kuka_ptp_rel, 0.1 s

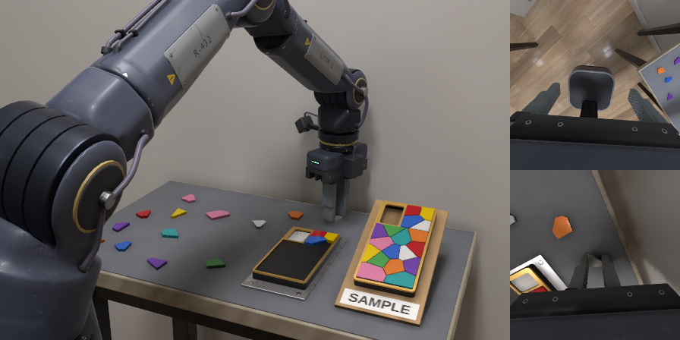R joints 44 48 -24 59 8 58 -83, 368 -679 15, 0 0 -100, 36 -93 0, 21. L joints -39 35 -5 83 -14 75 39, 446 -7 251, 0 0 -100, 0 -100 0, 110. Torso joints 506. Base. Camera -485 -191 437, 88 -35 -33, -37 -93 0

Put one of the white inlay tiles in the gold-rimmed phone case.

R: PTP_REL {A1 -0.11, A2 -0.56, A3 -0.01, A4 0.46, A5 -0.16, A6 0.13, A7 -0.26}
R: GRIP(14.7)
